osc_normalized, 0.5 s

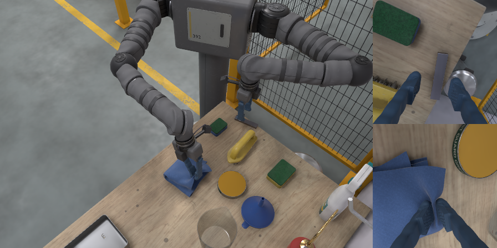R 632 114 57, 18 25 -95, 33 89 30, 3. L 321 217 75, 1 1 -100, -98 22 -1, 43. Camera 1100 289 1086, -53 -22 -82, -33 94 -5

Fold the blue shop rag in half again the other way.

[-0.001, -0.015, 0.006, 0.041, 0.204, -0.006, 1.00, 0.263, -0.241, 0.127, 0.109, -0.149, -0.504, 0.45]
